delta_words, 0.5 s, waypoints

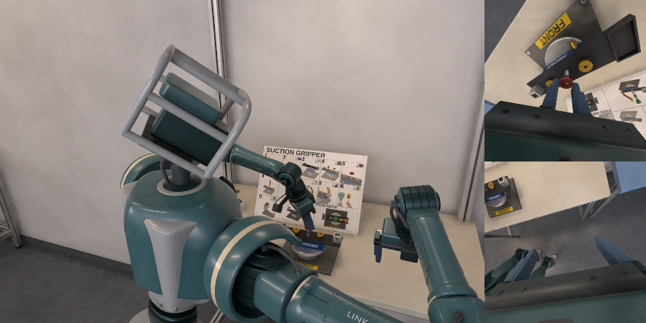R 332 540 657, 17 92 35, 90 -1 -44, 110. L 185 696 1063, 31 95 9, -28 0 96, 25. Base. Camera 1644, -2 39 92, 100 6 0

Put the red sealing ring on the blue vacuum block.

R right 0 L left 1 down 15 close 25
